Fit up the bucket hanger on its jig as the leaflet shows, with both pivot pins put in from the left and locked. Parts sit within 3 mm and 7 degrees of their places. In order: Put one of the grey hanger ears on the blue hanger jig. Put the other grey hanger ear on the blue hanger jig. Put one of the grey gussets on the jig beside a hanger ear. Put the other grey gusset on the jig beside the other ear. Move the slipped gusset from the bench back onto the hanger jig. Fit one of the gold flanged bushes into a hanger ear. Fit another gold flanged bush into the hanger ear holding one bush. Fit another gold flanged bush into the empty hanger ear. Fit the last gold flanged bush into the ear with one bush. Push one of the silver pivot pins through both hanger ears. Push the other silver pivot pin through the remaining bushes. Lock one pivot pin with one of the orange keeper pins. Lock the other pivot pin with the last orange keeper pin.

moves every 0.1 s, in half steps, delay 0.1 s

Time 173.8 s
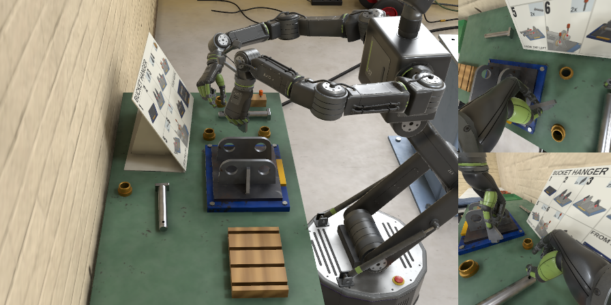C539 R501792686533580450432483429014t515526624i515568625m507544575r490540566l479539560e565759767 L520785649533590529561456566000t517464624i517443625m506455563r490457556l478458551e577732599

L503496479487528513500
L503496479487530513500e510488479
L505496478487530513500e510486479
L505496478487528513500
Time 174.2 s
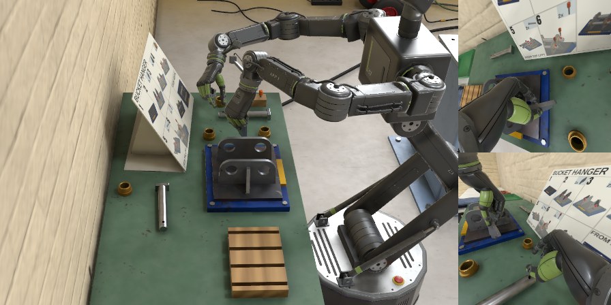C539 R501792686533580450432483429014t515526624i515568625m507544575r490540566l479539560e565759767 L520785644528595512578470555000t517464624i517443625m506455563r490457556l478458551e579729594

L505496478487528513500
L505496478487528513500
L506498480486528511500
L506498480486530511500
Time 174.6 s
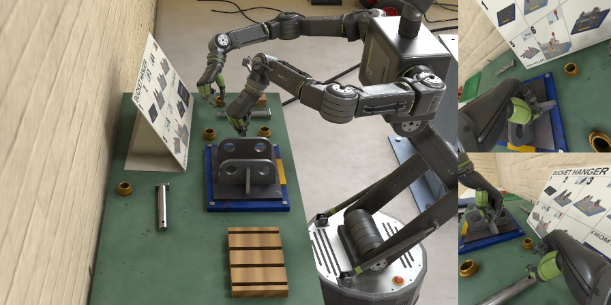C539 R501792686533580450432483429014t515526624i515568625m507544575r490540566l479539560e565759767 L520785638519598497591484539000t517464624i517444625m506455563r490457556l478458551e582728588

L505496478487530513500
L505496478487528513500
L505496478487528513500
L505498482490524511500
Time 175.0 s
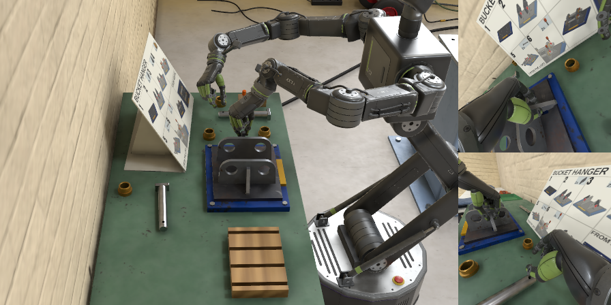C539 R501792686533580450432483429014t515526624i515568625m507544575r490540566l479539560e565759767 L520785633508598483598496519000t517464624i517444625m506455563r490457556l478458551e586727583

L506498487493518507500e514494481
L505498492495510503500
L502496496
hold
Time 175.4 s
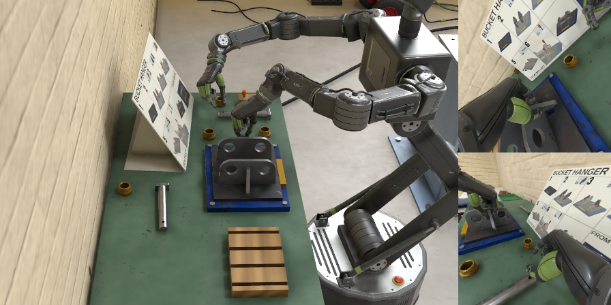C539 R501792686533580450432483429014t515526624i515568625m507544575r490540566l479539560e565759767 L520785630499597476600502505000t517464624i517444625m506455563r490457556l478458551e588726578

hold
hold
L502498499498498501500
L503498498497496499500
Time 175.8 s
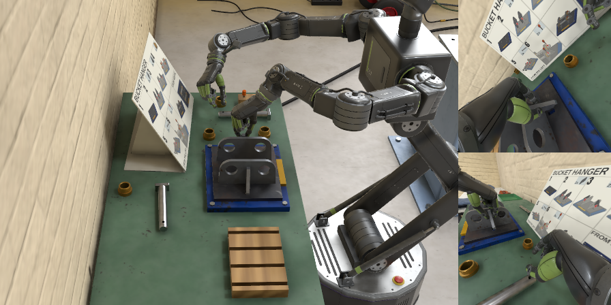C539 R501792686533580450432483429014t515526624i515568625m507544575r490540566l479539560e565759767 L520785630499597476600502505000t517464624i517444625m506455563r490457556l478458551e589726578

L504500495497494495500
L504502495494492494500
L504502495494492494500
L504502495494492494500
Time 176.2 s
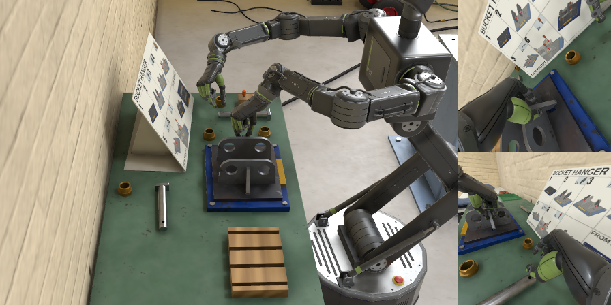C539 R501792686533580450432483429014t515526624i515568625m507544575r490540566l479539560e565759767 L521786629503596472600499510000t517464624i517444625m506455563r490457556l478458551e587726580

L503500493495494496500
L504500495496496498500
Lt499486495i502515494
hold
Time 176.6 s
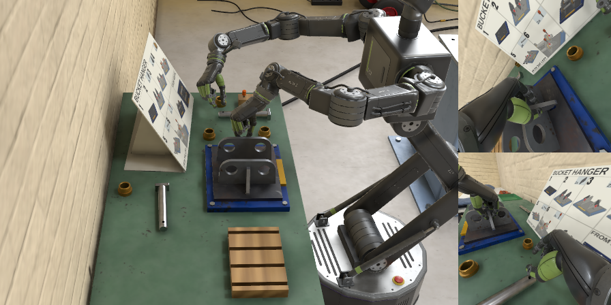C539 R501792686533580450432483429014t515526624i515568625m507544575r490540566l479539560e565759767 L521786628507595470599497514000t517464624i517444625m506455563r490457556l478458551e586726582

hold
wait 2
L502498499502498499500
L502498499501498497500
L502502499501498497500
